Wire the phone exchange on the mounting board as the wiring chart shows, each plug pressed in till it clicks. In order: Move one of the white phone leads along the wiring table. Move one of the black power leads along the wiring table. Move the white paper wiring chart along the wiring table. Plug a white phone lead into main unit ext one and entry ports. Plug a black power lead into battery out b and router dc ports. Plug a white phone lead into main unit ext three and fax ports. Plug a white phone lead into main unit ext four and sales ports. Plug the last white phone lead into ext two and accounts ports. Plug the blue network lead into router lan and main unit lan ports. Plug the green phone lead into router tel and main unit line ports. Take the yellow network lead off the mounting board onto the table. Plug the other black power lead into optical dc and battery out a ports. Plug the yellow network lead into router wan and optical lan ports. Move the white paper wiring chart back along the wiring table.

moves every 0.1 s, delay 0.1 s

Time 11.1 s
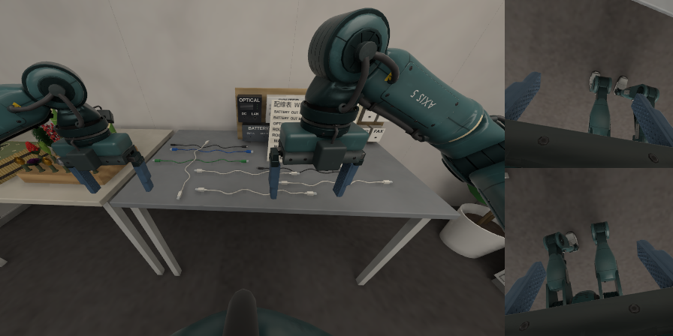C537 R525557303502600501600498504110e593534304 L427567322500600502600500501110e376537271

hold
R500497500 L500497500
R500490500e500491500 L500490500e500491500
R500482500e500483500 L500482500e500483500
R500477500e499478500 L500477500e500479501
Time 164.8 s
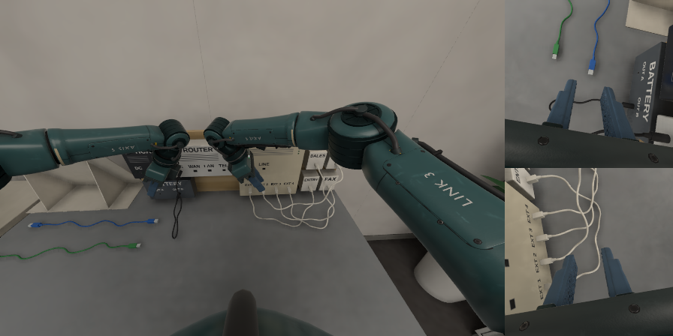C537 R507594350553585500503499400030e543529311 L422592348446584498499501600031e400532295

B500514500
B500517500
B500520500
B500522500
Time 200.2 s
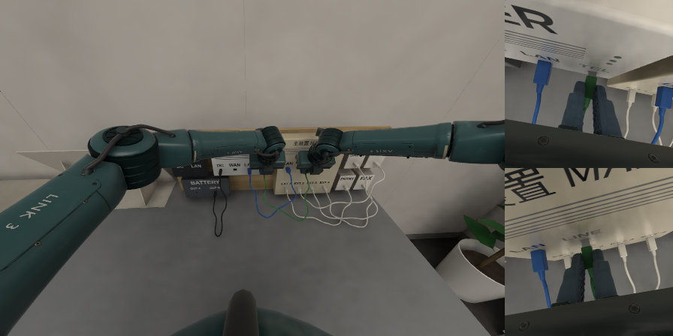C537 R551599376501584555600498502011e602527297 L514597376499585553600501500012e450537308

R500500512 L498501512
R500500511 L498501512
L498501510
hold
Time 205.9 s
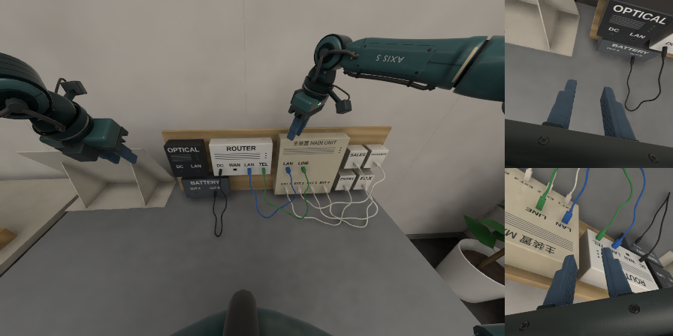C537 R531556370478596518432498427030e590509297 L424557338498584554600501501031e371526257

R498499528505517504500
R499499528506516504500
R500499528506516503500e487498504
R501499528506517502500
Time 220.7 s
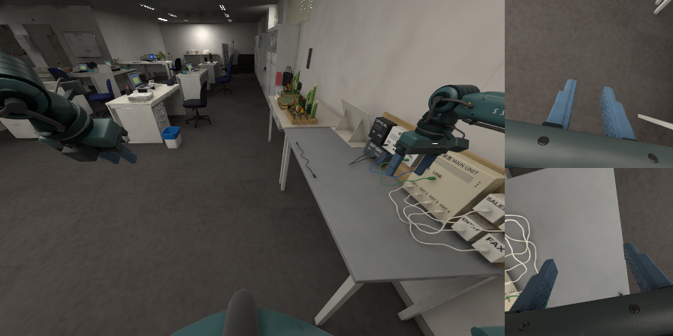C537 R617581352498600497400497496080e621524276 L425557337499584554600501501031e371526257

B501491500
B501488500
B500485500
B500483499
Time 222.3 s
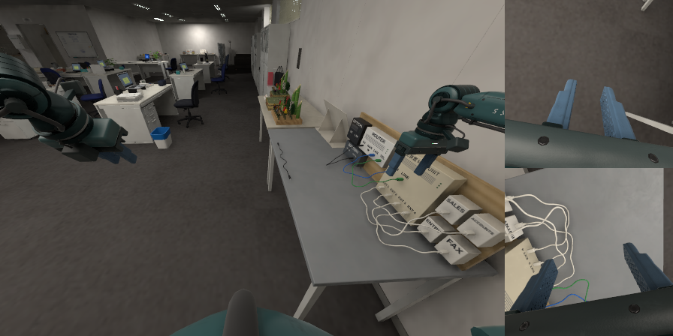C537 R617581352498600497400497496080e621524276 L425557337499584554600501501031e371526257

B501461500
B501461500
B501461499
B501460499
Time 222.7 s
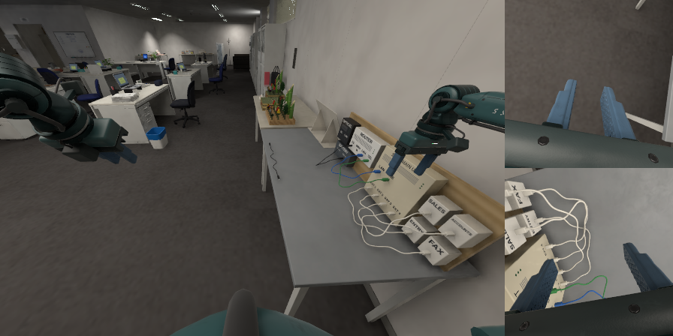C537 R617581352497600497400497496080e621524276 L425557337498584554600501501031e371526257

B500460499
B500460499
B501462499
B501463500
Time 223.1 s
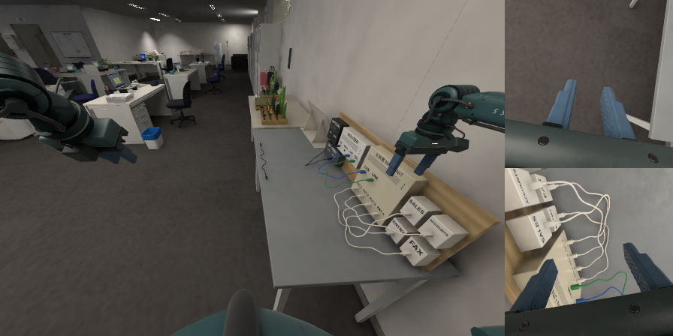C537 R617581352497600497400497496080e621524276 L424557337498584554600501501031e371526257

B501463500
B501463499
B501464499
B500466499
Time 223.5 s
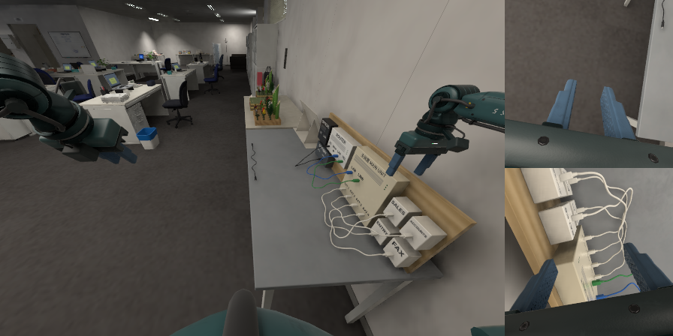C537 R617581352498600497400497496080e621524276 L425557337499584554600501501031e371526257

B500467499
B500469500
B501471500
B501473499
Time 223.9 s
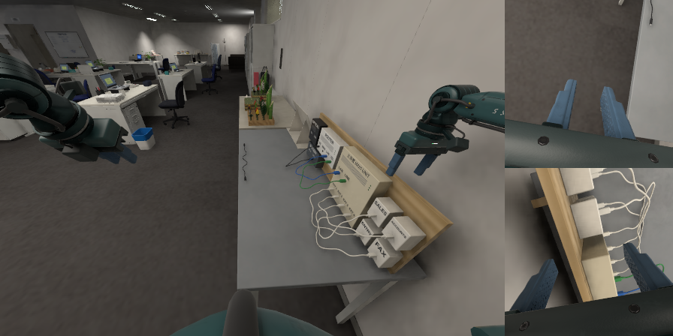C537 R617581352497600497400497496080e621524276 L425557337498584554600501501031e371526257

B501474499
B500476500
B500479500
B500482500
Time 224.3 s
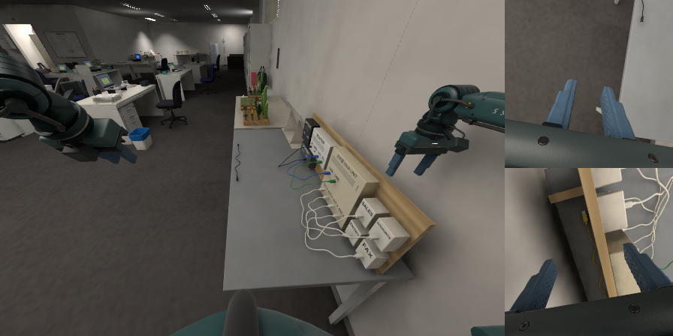C537 R617581352497600497400497496080e621524276 L424557337498584554600501501031e371526257

B500484499
B500486499
B501489500
R500500500 B501492500
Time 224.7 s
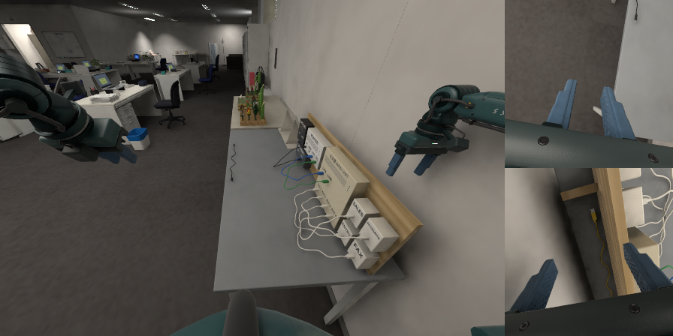C537 R617581352497600497400497496080e621524276 L425557337498584554600501501031e371526257

B500495500
B500497500
hold
hold
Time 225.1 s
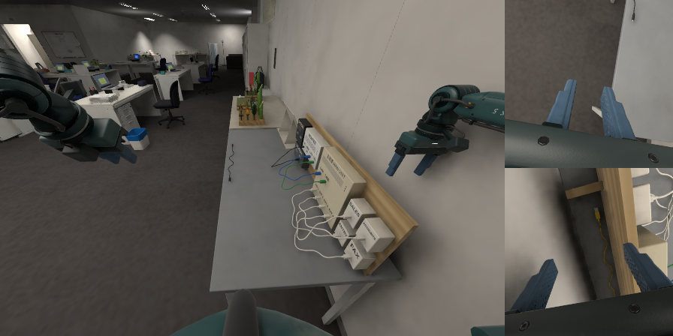C537 R617581352497600497400497496080e621524276 L425557337498584554600501501031e371526257

hold
hold
hold
R505500504500499500500
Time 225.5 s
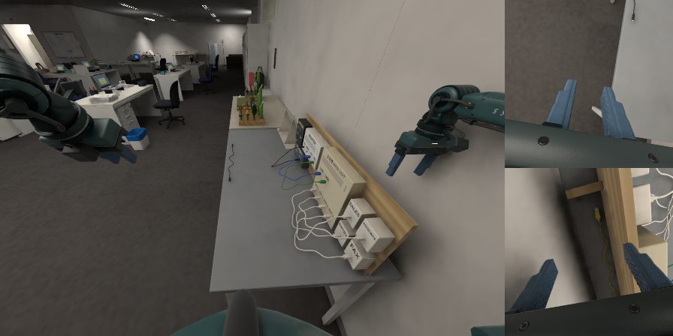C537 R617581352498600497400497496080e621524276 L425557337499584554600501501031e371526257

R510500508
R507500506
hold
hold
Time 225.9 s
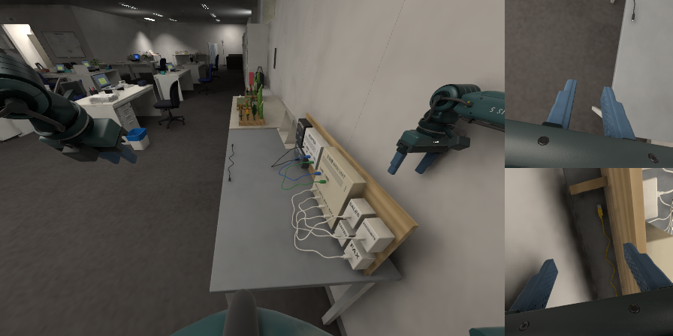C537 R620581354497600497400497495080e619524278 L425557337498584554600501501031e371526257

R500500500
R500502500 L500502500
R500506500e500505500 L500506500e500506500
R500510500e500511500 L500510500e500511500
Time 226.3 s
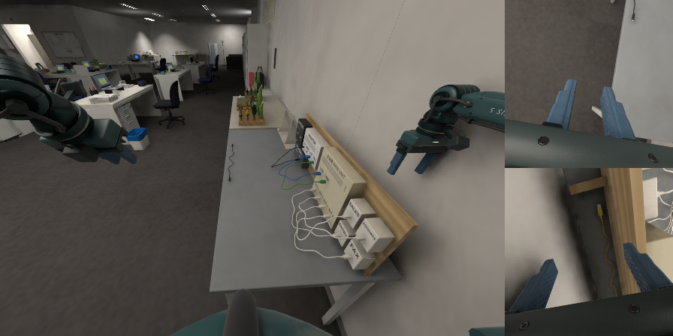C537 R620582354498600497400497495080e619524278 L425557337498584554600501501031e371526257

R500513501e500515500 L500514500e500515500
R500517500e500517500 L500517500e500517500
R501521500e500519500 L500521500e500519500
R500524500e500521500 L500524500e500521500
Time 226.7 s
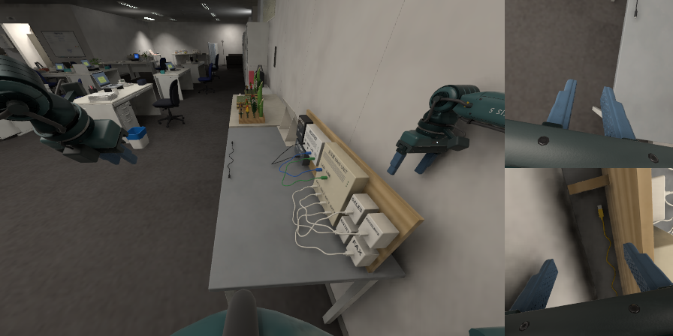C537 R620582354498600497400497495080e619523278 L425557337498584554600501501031e371525257

R500525500e500522500 L500524500e500522500
R500523500e500522500 L500523500e500522500
R500520500e500521500 L500520500e500521500
R500522500e500522500 L500522500e500521500
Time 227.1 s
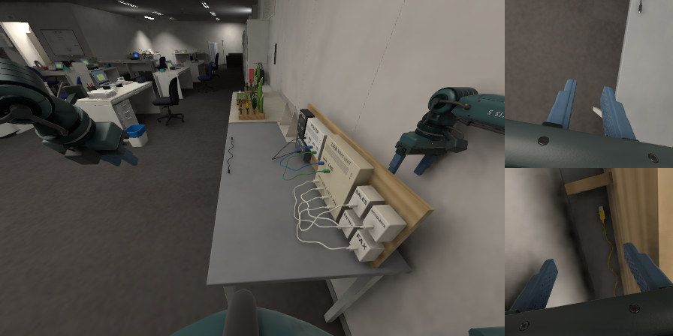C537 R620583354498600497400497495080e619524278 L425558337498584554600501501031e371525257

R500522500e500522500 L500522500e500521500
R500520500e500520500 L500520500e500521500
R500519500e500520500 L500520500e500521500
R500519500e500520500 L500520500e500520500
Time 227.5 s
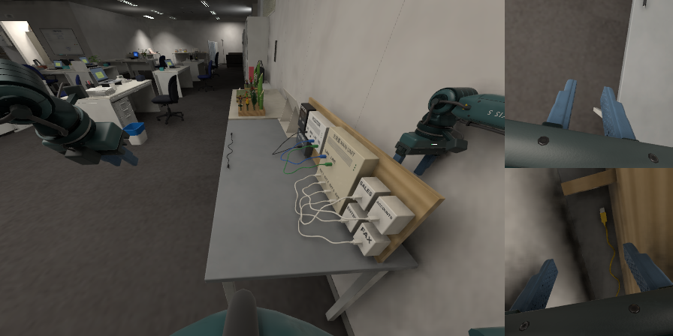C537 R620583354498600497400497495080e619524278 L425558337498584554600501501031e371525257

R500521500e500520500 L500520500e500520500
R500521500e500520500 L500520500e500520500
R500519500e500520500 L500520500e500520500
R500518500e500520500 L500519500e500520500
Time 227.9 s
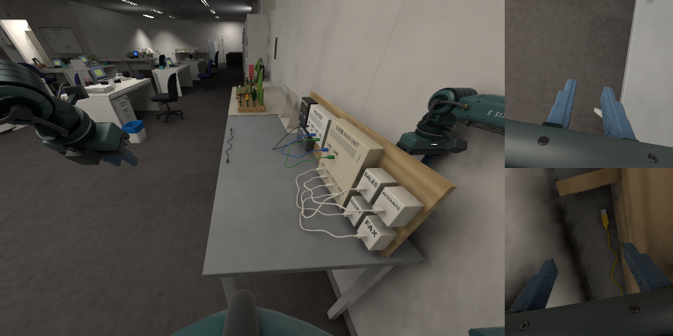C537 R620583354498600497400497495080e619524278 L424558337498584554600501501031e371526257

R500520500e500521500 L500520500e500520500
R500521500e500520500 L500520500e500520500
R500520500e500519500 L500519500e500520500
R500520500e500520500 L500520500e500520500
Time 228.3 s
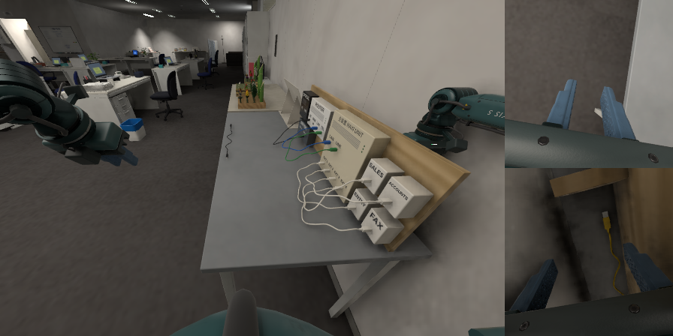C537 R620583354498600497400497495080e619524278 L424558337499584554600501501031e371526257

R500521500e500521500 L500522500e500521500
R500521500e500521500 L500521500e500521500
R500521500e500521500 L500521500e500521500
R500520500e500521500 L500520500e500521500
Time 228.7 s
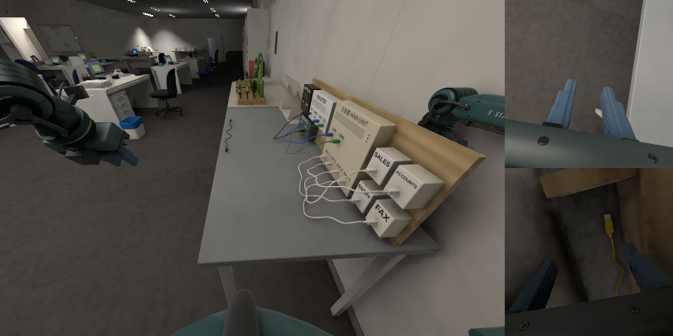C537 R620583354498600497400497495080e619524278 L424558337498584554600501501031e371525257

R500521500e500521500 L500520500e500521500
R500521500e500521500 L500521500e500521500
R500520500e500520500 L500520500e500520500
R500519500e500520500 L500520500e500520500
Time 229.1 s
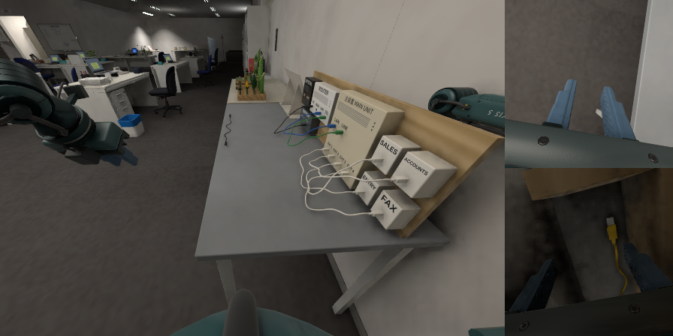C537 R620583354498600497400497495080e619524278 L424558338498584554600501501031e371525257

R500520500e500520500 L500520500e500520500
R500520500e500520500 L500520500e500520500
R500518500e500519500 L500517500e500519500
R500514500e500518500 L500514500e501517501
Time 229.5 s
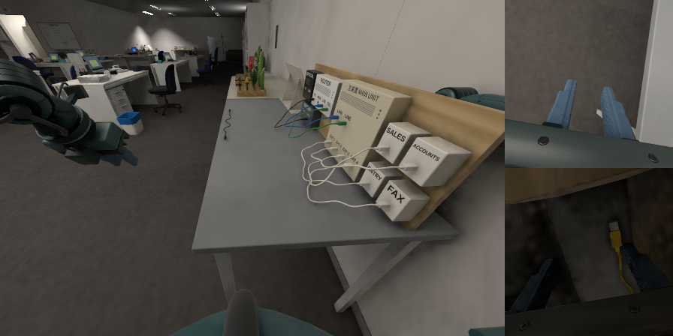C537 R620583354498600497400497495080e619524278 L424558337498584554600501501031e371526257

R500509500e499513500 L500510500e501513501
R500505500e499505500 L500505500
Re500502500
hold
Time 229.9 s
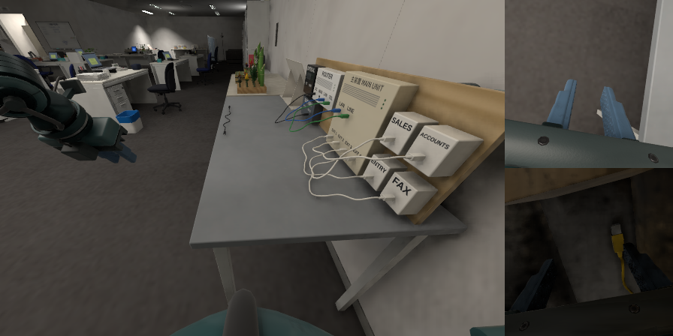C537 R620581354498600497400497495080e619524278 L424556337498584554600501501031e371526257

hold
hold
R498508500500499501509
R496514501 L500501500
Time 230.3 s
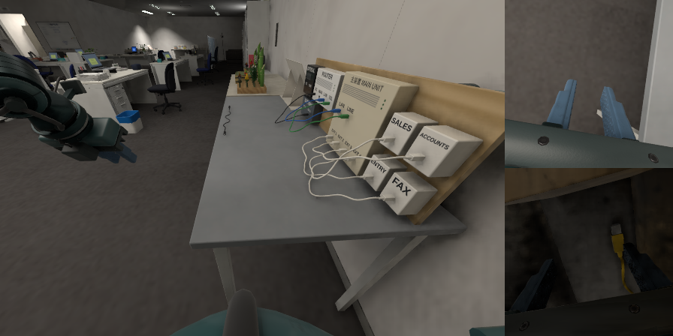C537 R620581354497600497400497495080e619524278 L425556338499584554600501501031e371526257

R497515501500500501500
R497511500
R499507500500500501500
R500503500
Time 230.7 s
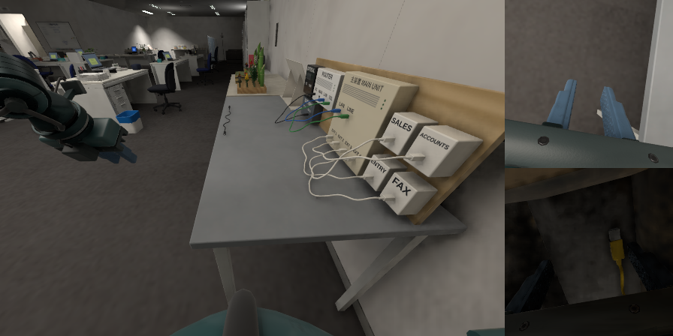C537 R619587354496600497400496495089e620526278 L425556337499584554600501501031e371526257

hold
hold
R500506500
R500512500
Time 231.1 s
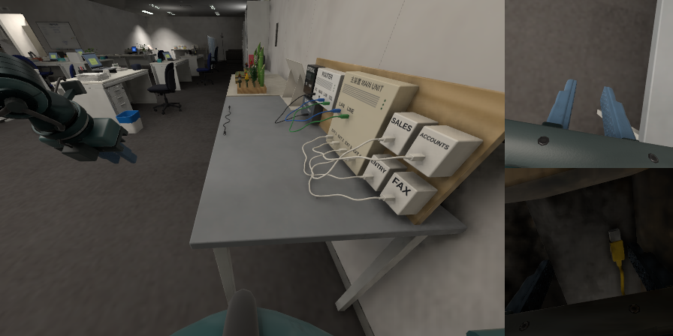C537 R619587354495600497400495494089e620526279 L425556337499584554600501501031e371526257

R500509500
R500503500
hold
hold
R500500500500500500460
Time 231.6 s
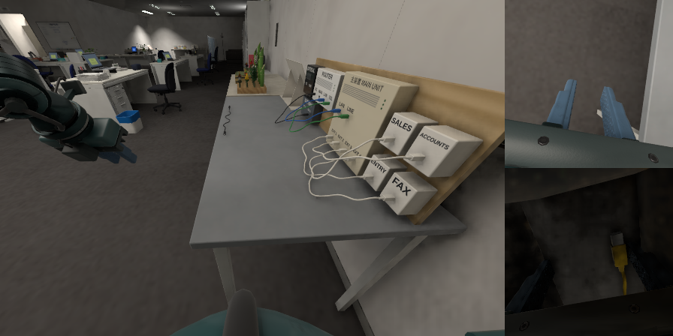C537 R619591354496600497400495494089e620528279 L424556337498584554600501501031e371526257

R500500500500500500460
R500500500500500500460
R500500500500500500460
R500500500500500500460
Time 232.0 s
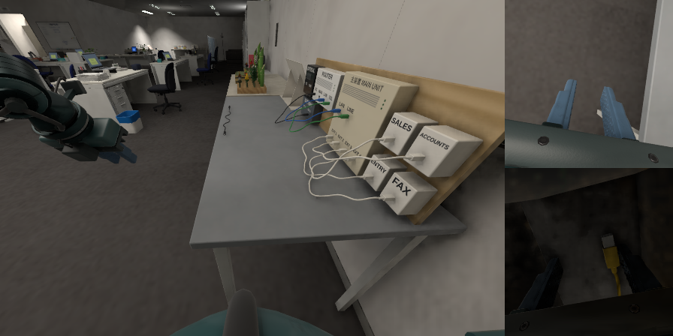C537 R619590354496600497400495494062e620528279 L425556337498584554600501501031e371526257

R500500500500500500460
R500500500500500500460
R500500500500500500460
hold
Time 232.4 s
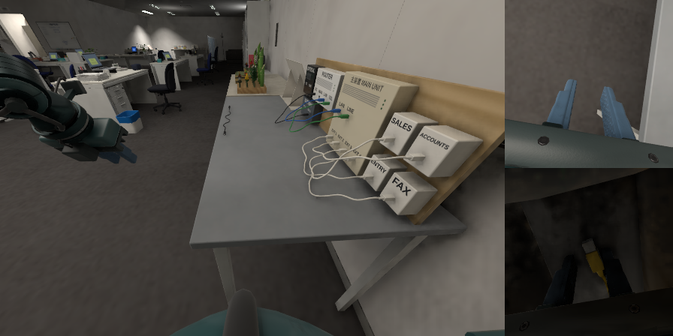C537 R619590354496600497400495494026e620528279 L425556337498584554600501501031e371526257

hold
hold
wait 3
L500499500
R500497500e500495500 L500496500e500496500
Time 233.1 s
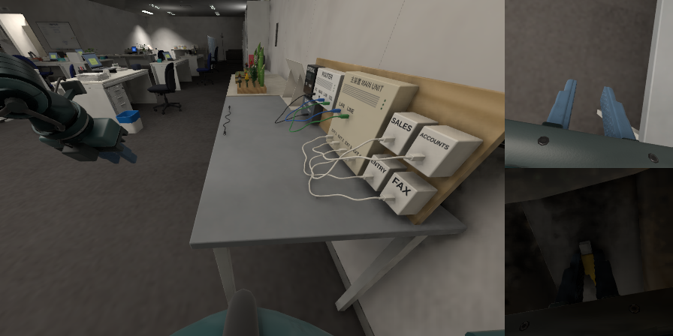C537 R619590354496600497400495494014e620527279 L425556337498584554600501501031e371526257

R500492500e500491500 L500492500e500492500
R500487500e500487500 L500488500e500488500
R500485500e500484500 L500485500e500484500
R500481500e500480500 L500481500e500480500
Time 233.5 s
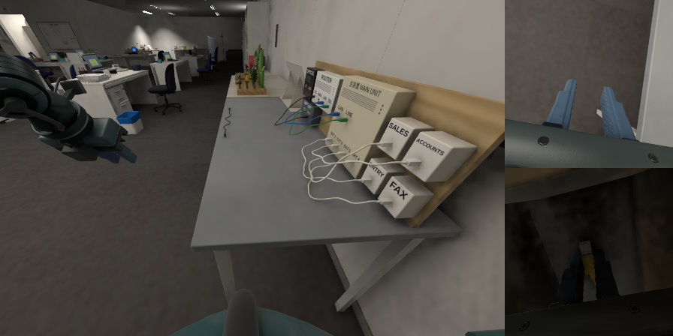C537 R619590354495600497400495494014e620528279 L424556337498584554600501501031e371527257

R500477500e500478500 L500478500e500478500
R500474500e500477500 L500475500e500478500
R500474500e500477500 L500474500e501477501
R500476500e500478500 L500476500e500477500
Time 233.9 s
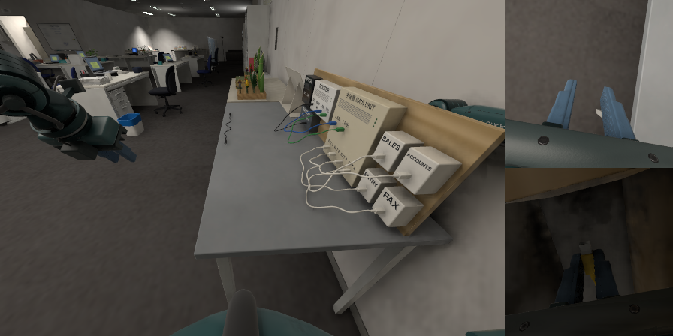C537 R619589354496600497400495494014e620528279 L424555338498584554600501501031e371527257

R500477500e500478500 L500477500e500478500
R500478500e500479500 L500478500e500479500
R500480500e500479500 L500481500e500480500
R500481500e500479500 L500481500e500480500
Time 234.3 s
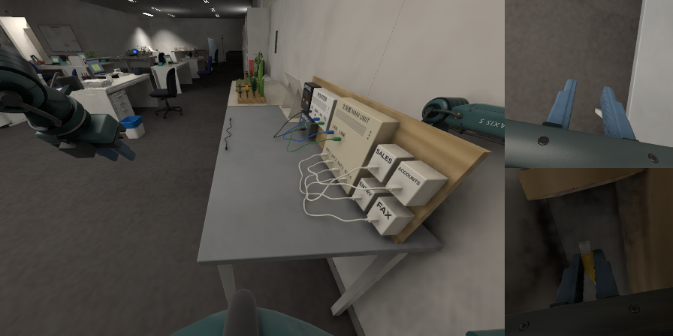C537 R619589354495600497400495494014e620528279 L424555338498584554600501501031e371527258

R500479500e500479500 L500479500e500479500
R500479500e500480500 L500479500e500479500
R500480500e500480500 L500481500e500480500
R500480500e500480500 L501480500e500480500
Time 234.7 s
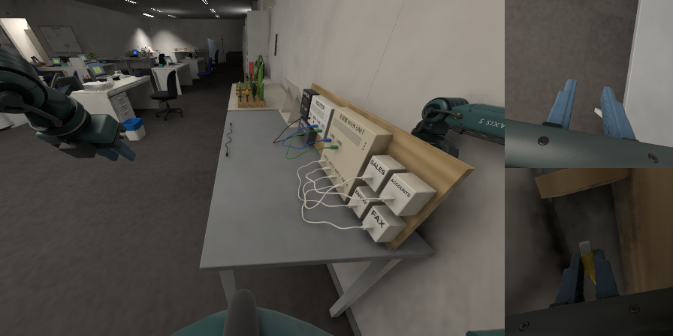C537 R619589354496600497400495494014e620528279 L424555338498584554600501501031e371527258

R500480500e500480500 L500480499e500480500
R500480500e500480500 L500480500e500480500
R500481500e500480500 L500481500e500480500
R500480500e500480500 L500480500e500480500
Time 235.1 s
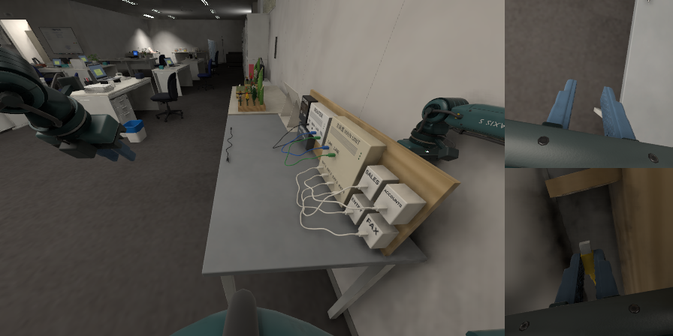C537 R619589354495600497400495495014e620528279 L425555338498584554600501501031e371526258

R500480500e500480500 L500480500e500480500
R500479500e500480500 L500479500e500480500
R500481500e500480500 L500481500e500480500
R500481500e500480500 L500481500e500480500
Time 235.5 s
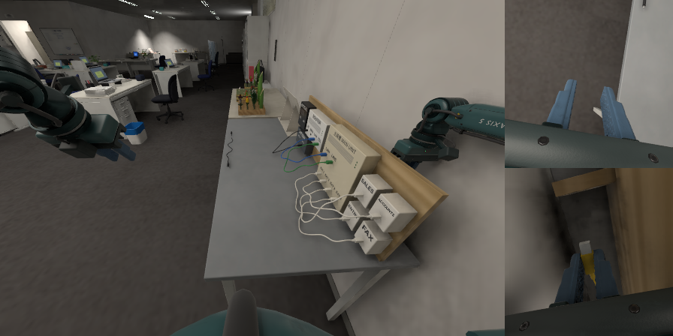C537 R619589354495600497400495494014e620528279 L425555337499584554600501501031e371526258

R500480500e500480500 L500481500e500480500
R500480500e500480500 L500480500e500480500
R500480500e500480500 L500479500e500480500
R500480500e500480500 L500480500e500480500
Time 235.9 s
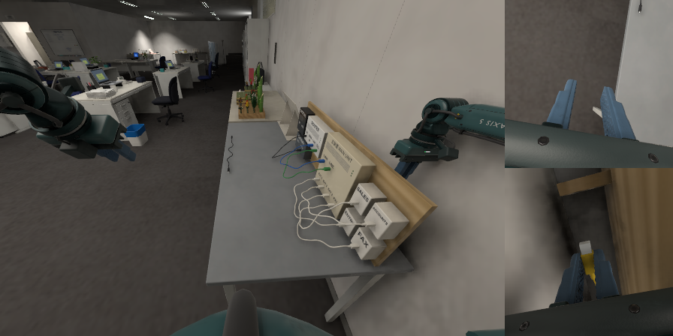C537 R619589354496600497400495495014e620528279 L425555337498584554600501501031e371526258

R500479500e500480500 L500480500e500480500
R500480500e500480500 L500480500e500480500
R500480500e500480500 L500480500e500480500
R500481500e500480500 L500481500e500481500
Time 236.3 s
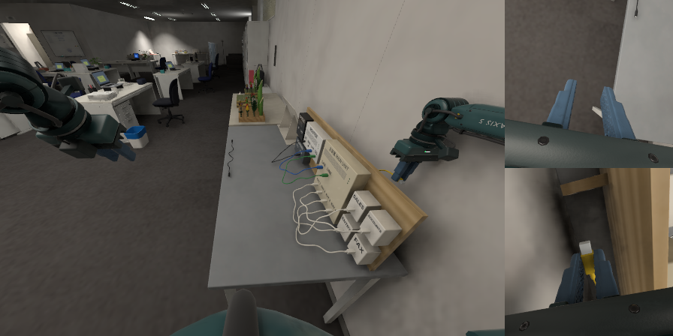C537 R619589354496600496400495495014e620528279 L424555337498584554600501501031e371526258

R500485500e500482500 L500485500e500482500
R500489500e500485501 L500489500e499484499
R500493500e500491500 L500493500e499490499
hold
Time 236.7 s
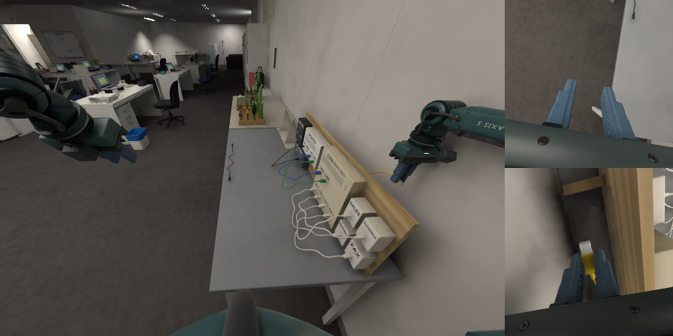C537 R619591354495600497400495494014e620528279 L425557337499584554600501501031e371526257

hold
R500499500
hold
hold
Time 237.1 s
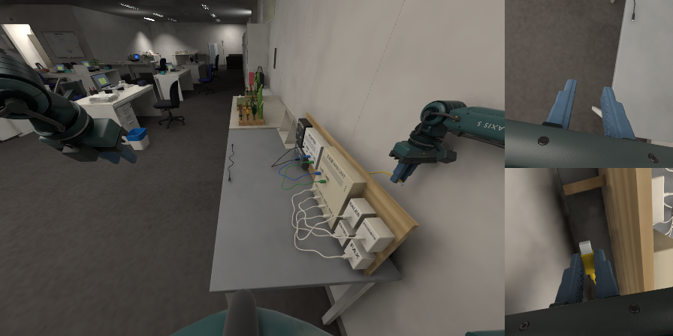C537 R619591354495600497400495495014e620527279 L425557337499584554600501501031e371526257

R500492501501500500500 L500499500
R499480503503500500500
R499469505505500500500
R500461506507500500500
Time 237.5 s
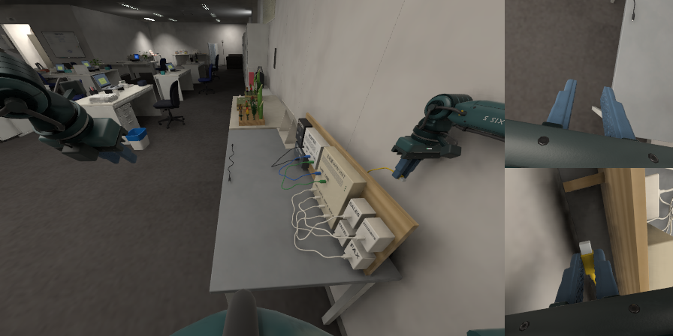C537 R619585355496600500400496494014e620526278 L425556337498584554600501501031e371526257

R500457506507500501500
R500455505507500501500
R500456503507500500500
R499455502508500500500e501485491
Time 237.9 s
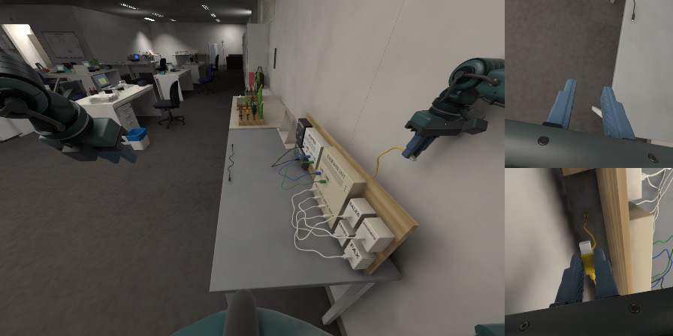C537 R619566357495599510400495494014e621521275 L425556337498584554600501501031e371526257

R499455500508500500500
R499455498508500501500
R501456496507500501500
R502456495507500500500
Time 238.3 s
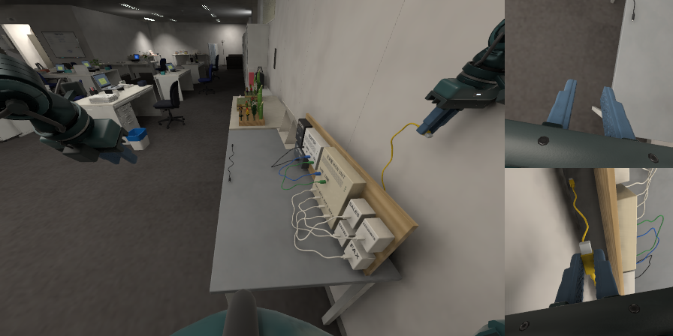C537 R618546357494597523400496493014e621516271 L425557337499584554600501501031e371526257

R501456493508500500500
R500457490508500500500
R501457488508500501500
R502458487507500501500e499487489
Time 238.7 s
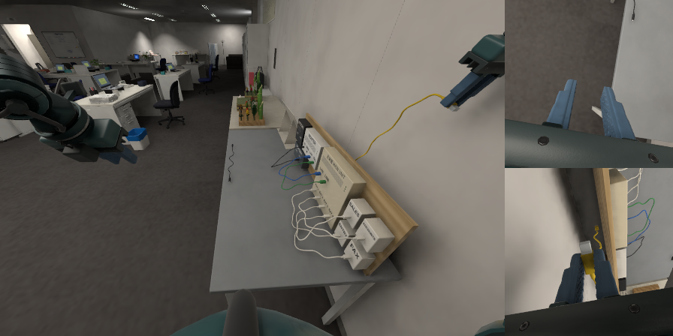C537 R619527353494594534400496493014e622512267 L425557337499584554600501501031e371526257

R502459486507500500500
R501459484508500500500
R501460482508500501500
R502461480508501501500
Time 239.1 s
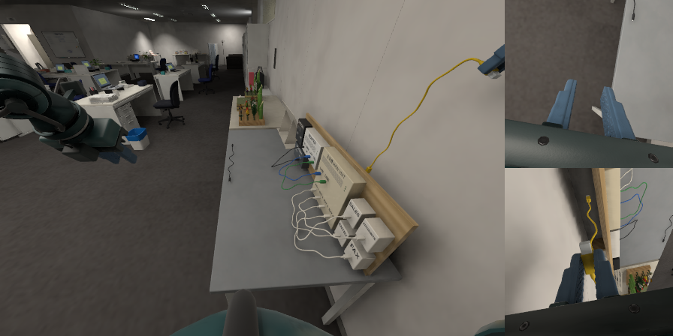C537 R619508347493589544400496492014e622508262 L425557337499584554600501501031e371526257

R502462478508501500500
R501463477508500500500
R500466477507500500500
R501470477507500501500
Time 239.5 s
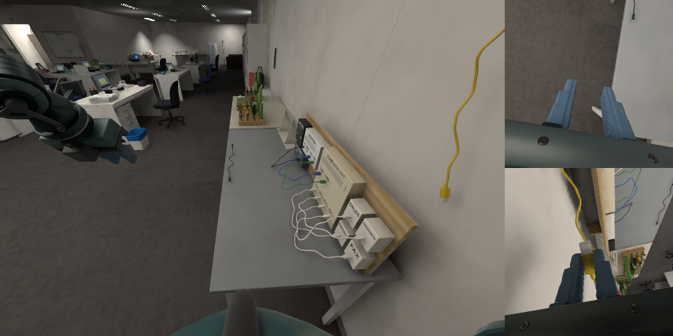C537 R620492337493583555400497493014e622505257 L425557337499584554600501501031e371526257

R501476480506500501500
R501482485504500500500
R501488491503500500500
R500495497
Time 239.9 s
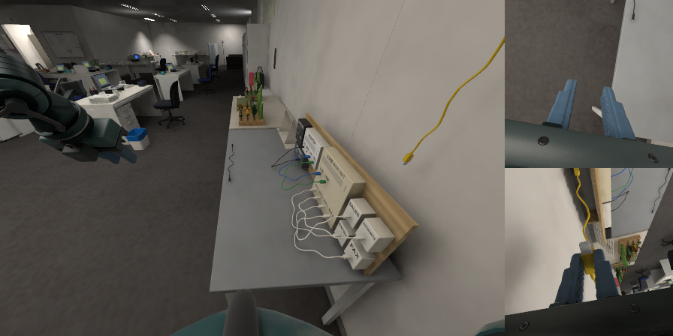C537 R620482329493579561400497492014e622503253 L425557337498584554600501501031e371526257

R500500500500500500500
hold
R500500500
hold
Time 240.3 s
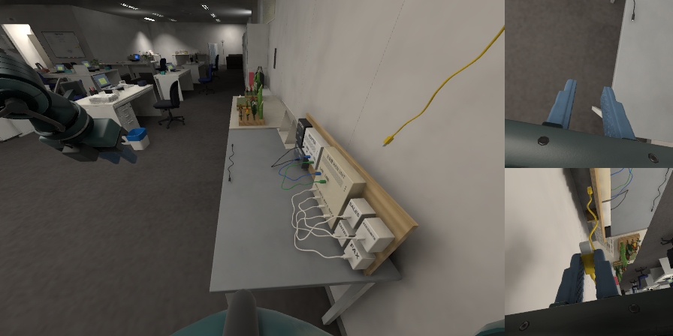C537 R620481329493578562400497492014e622503253 L425557337498584554600501501031e371526257

hold
hold
hold
hold
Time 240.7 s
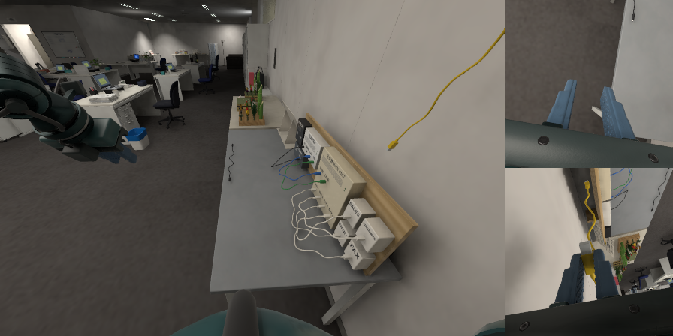C537 R620481329493578562400497492014e622503253 L425557337498584554600501501031e371526257

hold
hold
hold
hold
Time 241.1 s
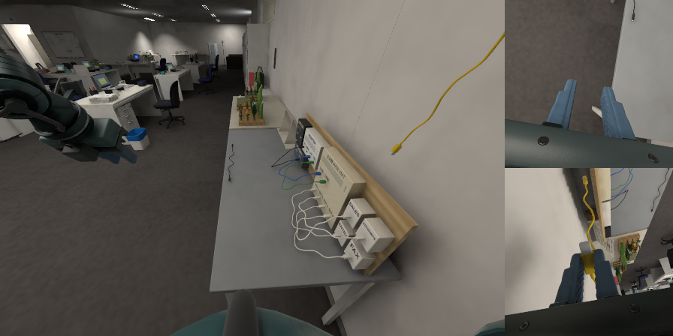C537 R620481329493578562400497492014e622503253 L425557337498584554600501501031e371526257

hold
hold
hold
hold
